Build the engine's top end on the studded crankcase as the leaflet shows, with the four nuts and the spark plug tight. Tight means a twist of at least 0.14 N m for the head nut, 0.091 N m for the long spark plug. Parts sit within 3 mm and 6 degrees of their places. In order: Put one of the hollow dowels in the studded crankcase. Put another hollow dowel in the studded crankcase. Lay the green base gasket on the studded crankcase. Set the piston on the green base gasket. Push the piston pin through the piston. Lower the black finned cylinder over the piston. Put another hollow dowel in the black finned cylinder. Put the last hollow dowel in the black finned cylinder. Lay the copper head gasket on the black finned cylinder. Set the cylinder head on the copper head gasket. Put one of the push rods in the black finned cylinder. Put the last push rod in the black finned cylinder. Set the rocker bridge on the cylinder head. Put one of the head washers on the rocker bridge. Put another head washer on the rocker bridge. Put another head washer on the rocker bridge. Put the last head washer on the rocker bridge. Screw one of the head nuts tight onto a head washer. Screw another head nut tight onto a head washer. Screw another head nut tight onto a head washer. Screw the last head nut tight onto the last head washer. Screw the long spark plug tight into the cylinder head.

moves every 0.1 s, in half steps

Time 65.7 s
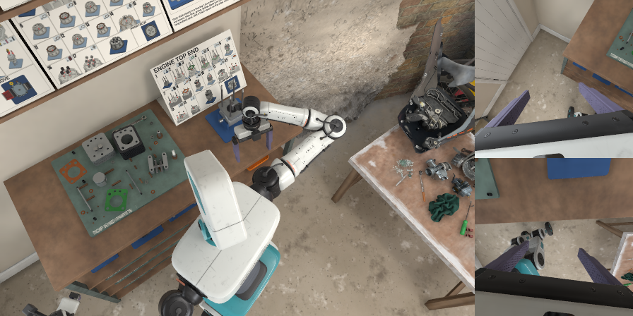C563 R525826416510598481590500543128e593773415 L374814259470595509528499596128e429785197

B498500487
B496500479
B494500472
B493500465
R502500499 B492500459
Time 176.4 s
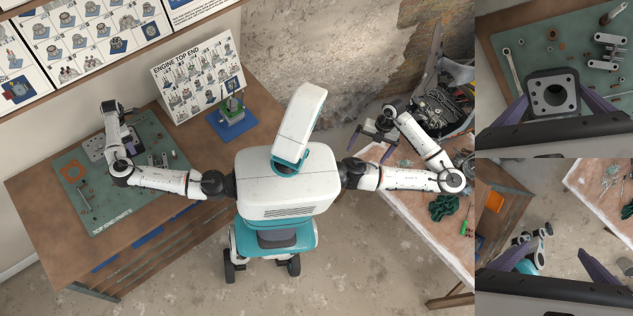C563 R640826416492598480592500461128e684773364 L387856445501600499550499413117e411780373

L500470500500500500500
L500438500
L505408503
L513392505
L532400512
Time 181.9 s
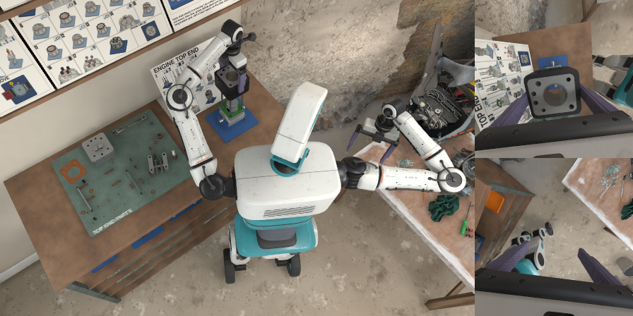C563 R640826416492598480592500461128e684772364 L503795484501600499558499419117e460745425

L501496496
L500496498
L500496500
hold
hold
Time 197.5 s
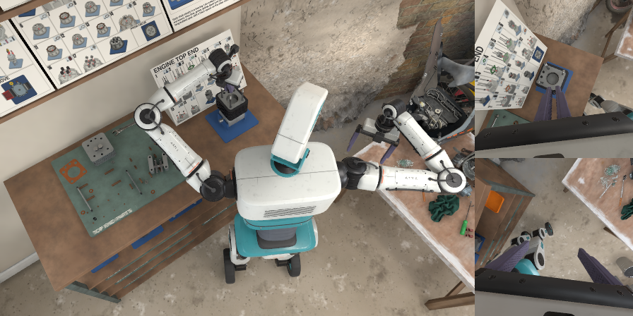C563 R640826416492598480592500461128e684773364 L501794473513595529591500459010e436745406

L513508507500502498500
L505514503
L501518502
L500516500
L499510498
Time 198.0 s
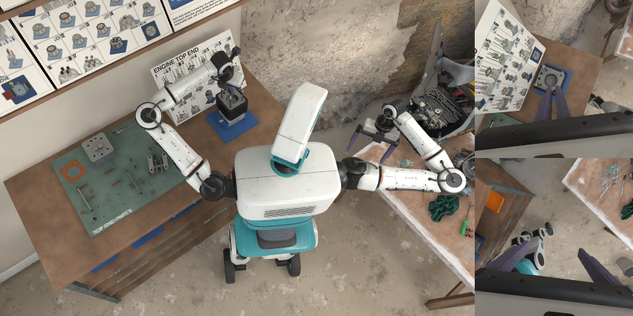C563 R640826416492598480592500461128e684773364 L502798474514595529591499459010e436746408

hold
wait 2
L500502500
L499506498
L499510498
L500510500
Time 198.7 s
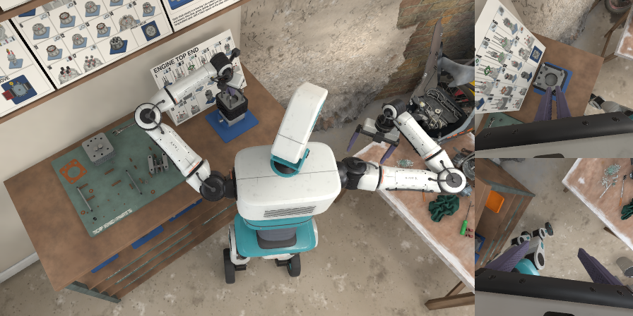C563 R640826416492598480592500461128e684772364 L502799473514595529591499459010e435747407

L502508500
L500506500
L500506500
L500506500e502494499
L500506500
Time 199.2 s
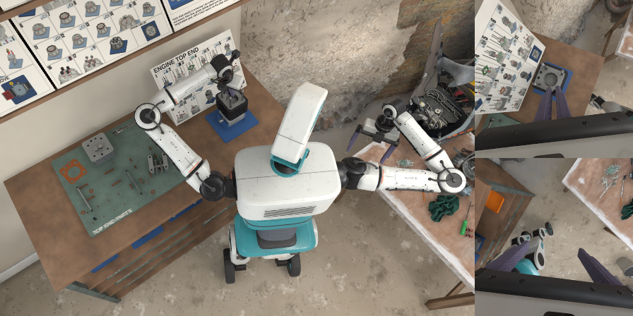C563 R640826416492598480592500461128e684772364 L502801473514595529591499459010e435747407

L500506498
L500508500
L500508500
L500506500
hold
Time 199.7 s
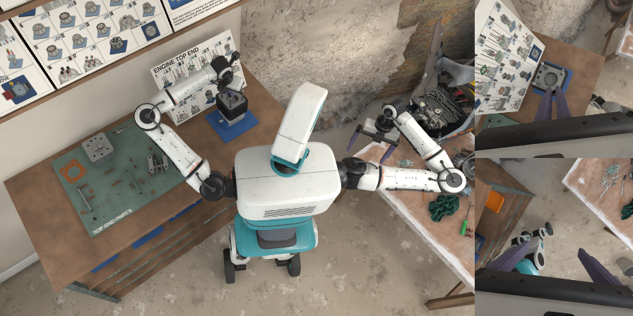C563 R640826416492598480592500461128e684772364 L502803473514595529591499459010e435747407

hold
hold
L500518498
L500538498
L500548498
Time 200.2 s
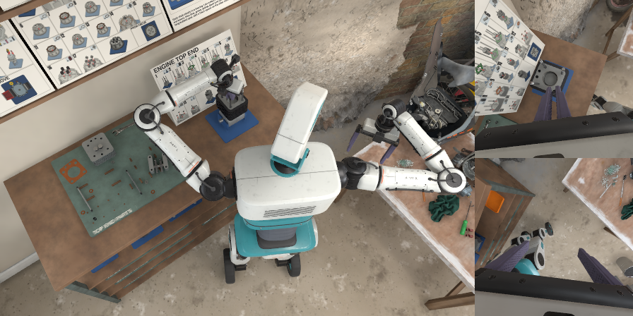C563 R640826416492598480592500461128e684772364 L502808473514595529591499459010e434749408

L500550498
L500548498498502500500
L500546498
L502540499
L502528499500500500500
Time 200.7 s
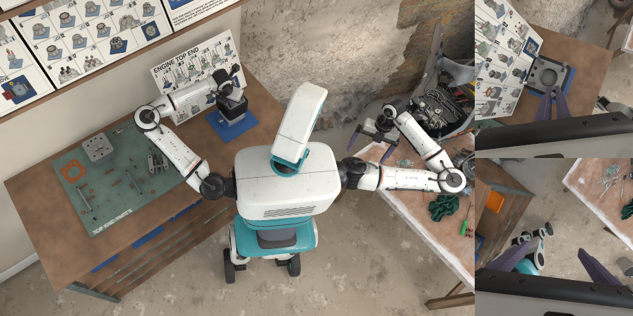C563 R640826416492598480592500461128e684772364 L502820473514595529591500458010e433753409

L502520500
L502516500
L500512500
L500510500
L500508500
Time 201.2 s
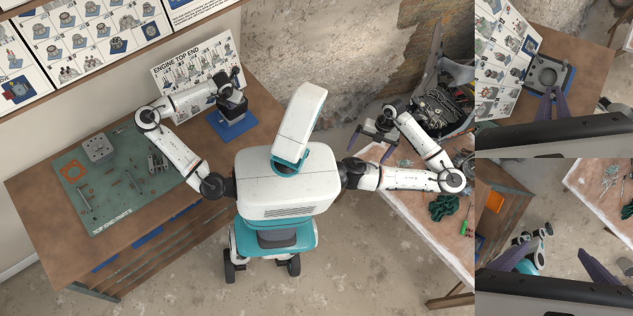C563 R640826416492598480592500461128e684772364 L502823473514595529591500458010e433755410

hold
hold
L500500500
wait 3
L500500500500500500515
L500502500500500500510
hold
hold
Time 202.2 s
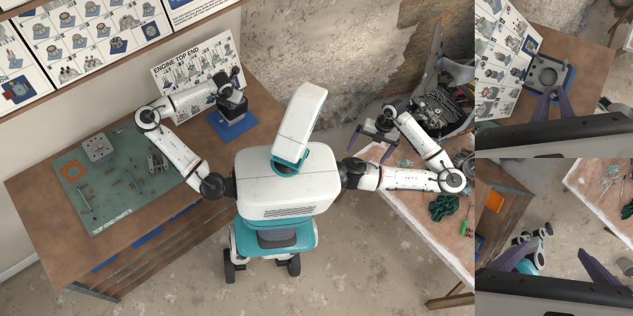C563 R640826416492598480592500461128e684772364 L502823473513595529591500458025e433755410

hold
hold
hold
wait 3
L500496502
L500484502
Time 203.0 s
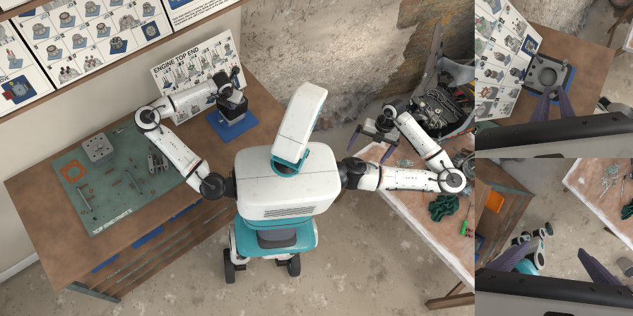C563 R640826416492598480592500461128e684772364 L502823473514595528591499458020e433755410

L500472500
L500472500
L500478502
L500490500
hold
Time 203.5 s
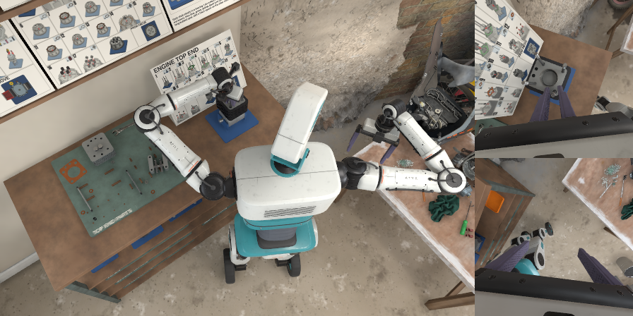C563 R640826416492598480592500461128e684772364 L502817473514595529591500458020e433753409

hold
L500468502
L500436502
L502416500
L497416495
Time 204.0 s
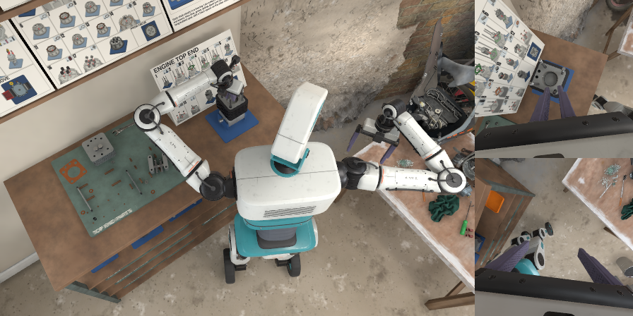C563 R640826416492598480592500461128e684772364 L502806474514595529591499458020e434750408

L473434477498498501500e492476473
L446462453496496501500e469492453
L423490437494496500500e448516437
L412508430494496500500e440532427
L409518428493496502500
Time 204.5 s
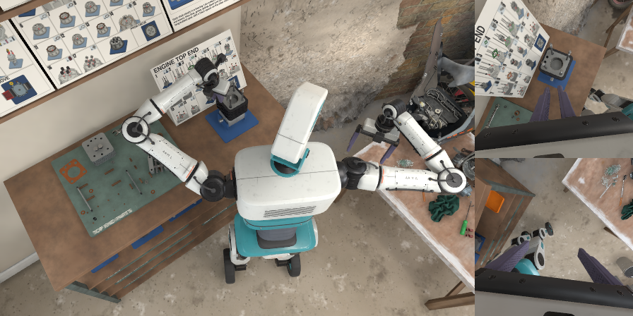C563 R640826416492598480592500461128e684772364 L486797461513596526592498461020e425750395

L409520426493496502505
L411522426493496502500
L413526427493496502503
L415530427493496502500
L417530428491496502500
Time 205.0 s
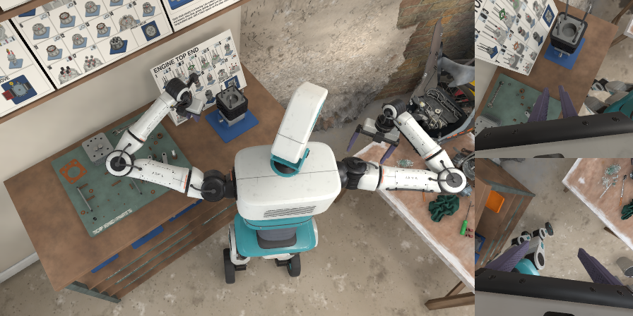C563 R640826416492598480592500461128e684772364 L463803441511597522593498464023e413766373

L417530430491496502500
L416528431493494502500
L414528431493494504500
L414530433493496504500
L417534436493496502500e511564439
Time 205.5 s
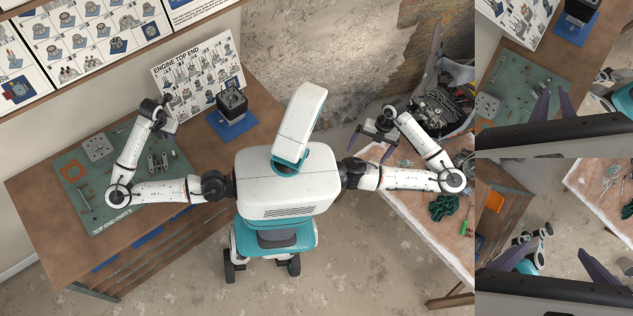C563 R640826416492598480592500461128e684772364 L440811423509598517595497468023e411783352

L419536438493496502500e515556440
L418536434493496502500e521534433
L417534430493496504500e525514424
L417534430493494504500e528506422
L416534431493494504500e528494431
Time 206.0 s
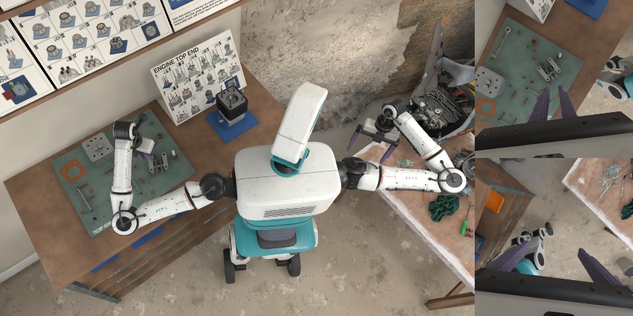C563 R640826416492598480592500461128e684772364 L418820405507599512596497472023e417792333

L416534431e532480432
L419534430495496503500e533468436
L421534430495494505500e534456440
L420536432495496505500e528448453
L418538432495496503500e525454465
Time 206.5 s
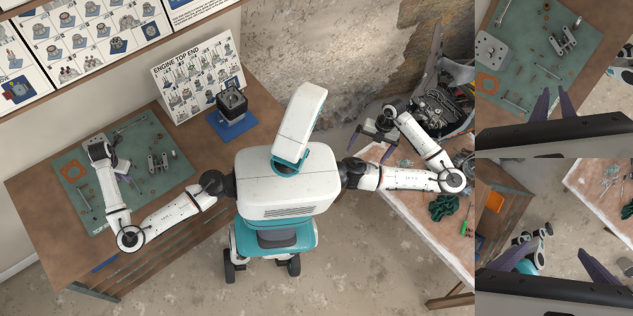C563 R640826416492598480592500461128e684772364 L395830386505600507597497476023e426783316

L417540430495496503500e516478479
L415540429495496505500e509496488
L416540431495496505500e503500497
L420538434495496503500e494500507
L422536439495496503500e488502514
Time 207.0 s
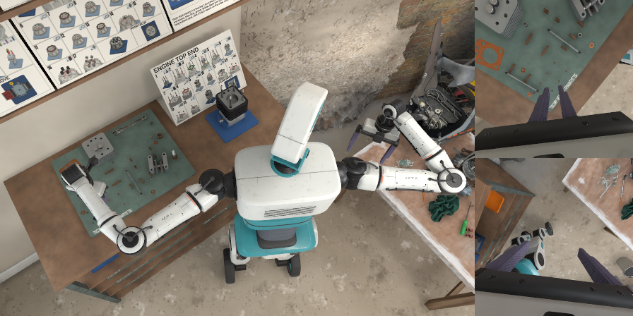C563 R640826416492598480592500461128e684772364 L373840367503600503598498480023e427780314

L438534451495496503500e491504512
L453532464495496503500
L470534478497498503500
L484536490
L493538496
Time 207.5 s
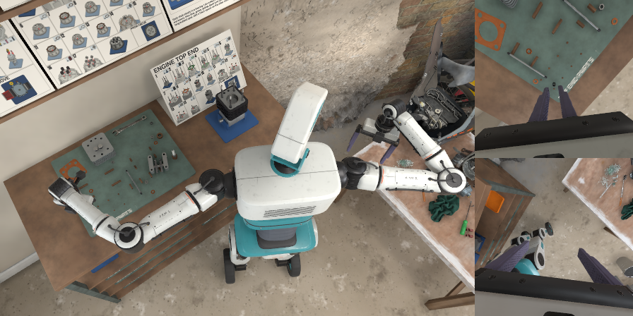C563 R640826416492598480592500461128e684772364 L361850358501600500598499482023e425781317

L498536500
L502524500
hold
hold
hold
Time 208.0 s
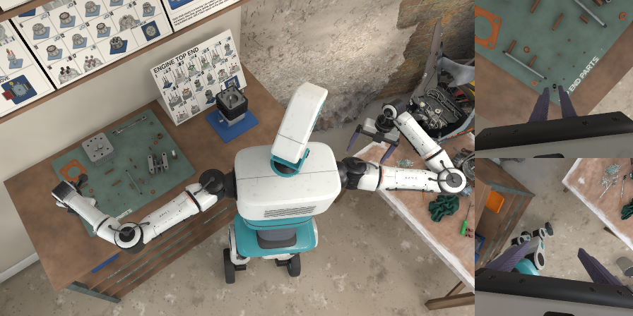C563 R640826416492598480592500461128e684772364 L361855358501600500598499482023e425782317

L500518498
L503536495e503512497
L503538497500498500500e500514500
L500528498e502512499
L498520500
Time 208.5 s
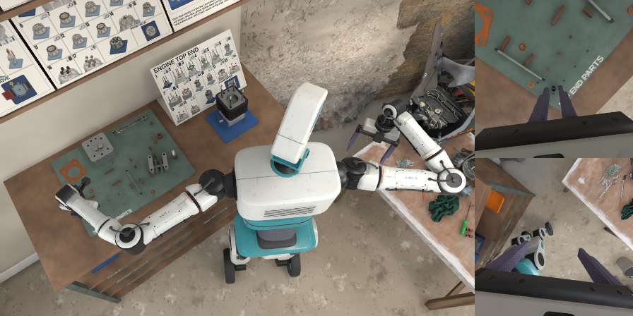C563 R640826416492598480592500461128e684773364 L362862357501600500599499483023e425784317

L500514500
L500506502
hold
hold
L500500500500500500477
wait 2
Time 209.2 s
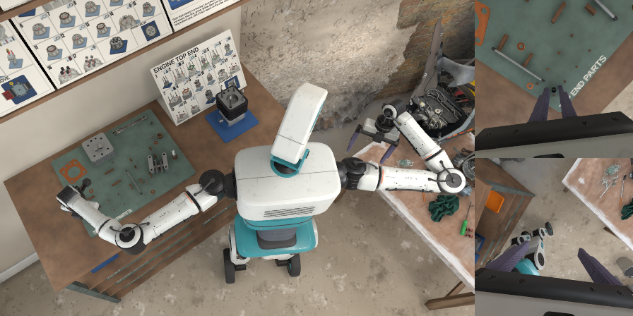C563 R640826416492598480592500461128e684773364 L362864357501600500599499483023e425785317

hold
hold
hold
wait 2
L500468502
L501434504
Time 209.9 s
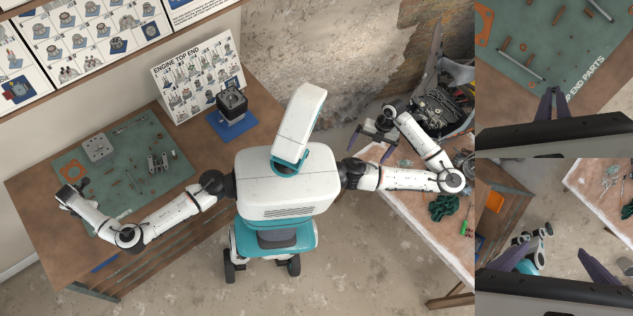C563 R640826416492598480592500461128e684773364 L361859357501600500599499483010e425784317

L505418505
L512416509500502500500e503484495
L529424526500506502500e509492490
L548436547500508506500
L563452561502510509500
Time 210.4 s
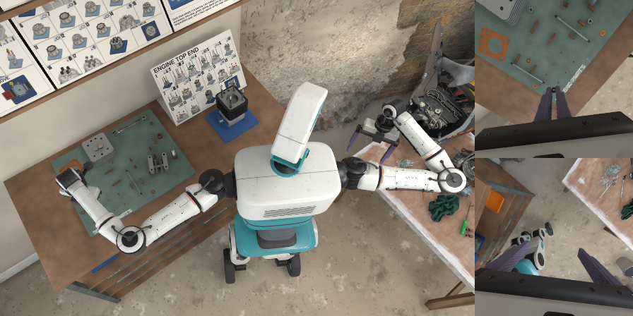C563 R640826416492598480592500461128e684772364 L369839365496600501598504479010e427780314

L571462569502512509500
L574466574502512507500e500502500
L574466574502512507500
L574466574505512505500
L574468574505512505500
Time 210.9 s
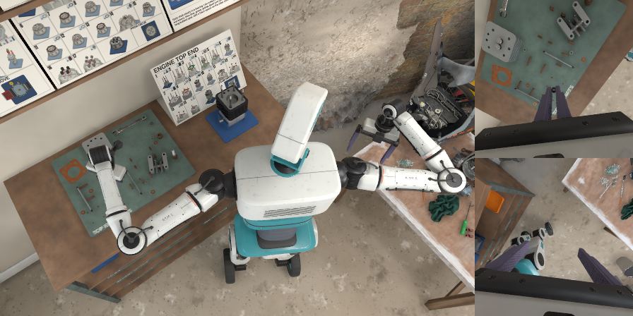C563 R640826416492598480592500461128e684772364 L389829384488599504594512468010e428779314

L576468577505512505500
L577468579505512503500e474486537
L577468579505514503500e470486544
L577470579505514503500
L575470579506512501500
